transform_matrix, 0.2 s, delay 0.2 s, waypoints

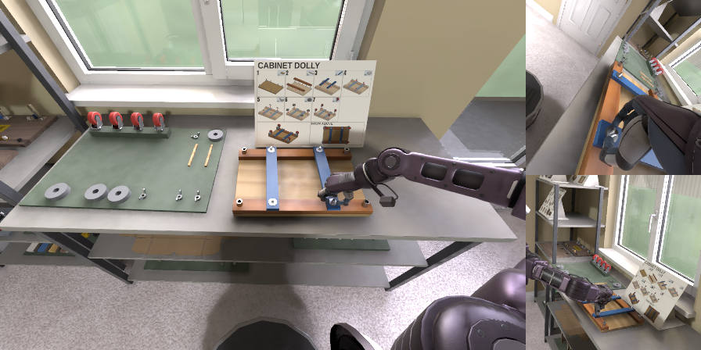R 399 -298 48, -1 0 -100, 51 86 0, 10, tips 15 23 91, 15 53 92, 6 37 54, -9 35 48, -18 35 44. Base. Head -15 49. Camera 125 -23 554, 63 -17 -75, -26 -97 0
matrix: -0.862 0.507 -0.007 0.399 0.507 0.862 0.002 -0.298 0.007 -0.002 -1.000 0.048; gripper: 0.010; thumb: 0.015 0.023 0.091; index: 0.015 0.053 0.092; middle: 0.006 0.037 0.054; ring: -0.009 0.035 0.048; little: -0.018 0.035 0.044
base: 0.000 0.000 0.000
head: -0.261 0.854

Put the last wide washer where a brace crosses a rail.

matrix: -0.866 0.500 0.003 0.399 0.500 0.866 -0.002 -0.298 -0.003 0.000 -1.000 0.048; gripper: 0.006; thumb: 0.014 0.023 0.091; index: 0.015 0.052 0.092; middle: 0.006 0.037 0.055; ring: -0.009 0.036 0.048; little: -0.018 0.034 0.044
head: -0.259 0.854
